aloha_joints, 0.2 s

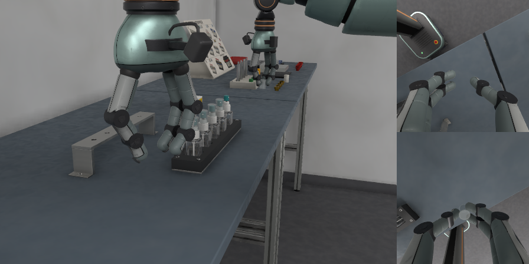R joints -21 57 99 54 -74 135, 335 -493 960, 0 -1 -100, -61 -79 1, 10, tips 0 -14 145, 12 12 147, -12 13 147. L joints 2 22 107 23 -108 -120, 421 332 1013, 0 0 -100, 60 80 0, 26, tips 0 22 146, 12 -21 146, -12 -21 147. Torso joints 925. Base. Camera 282 778 1164, 18 -94 -28, -98 -19 0
[0.037, 0.380, 1.864, 0.401, -1.878, -2.102, 0.20, 0.000, 0.022, 0.146, 0.012, -0.021, 0.146, -0.012, -0.021, 0.147, -0.365, 0.987, 1.722, 0.939, -1.293, 2.356, 0.08, 0.000, -0.014, 0.145, 0.012, 0.012, 0.147, -0.012, 0.013, 0.147, 0.925, 0.000, 0.000, 0.000]

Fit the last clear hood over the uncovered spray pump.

[0.037, 0.381, 1.863, 0.402, -1.877, -2.102, 0.21, 0.000, 0.022, 0.145, 0.012, -0.021, 0.146, -0.012, -0.021, 0.147, -0.246, 0.808, 1.815, 0.778, -1.498, 2.400, 0.00, 0.000, 0.001, 0.139, 0.012, 0.001, 0.142, -0.012, 0.002, 0.142, 0.925, 0.000, 0.000, 0.000]
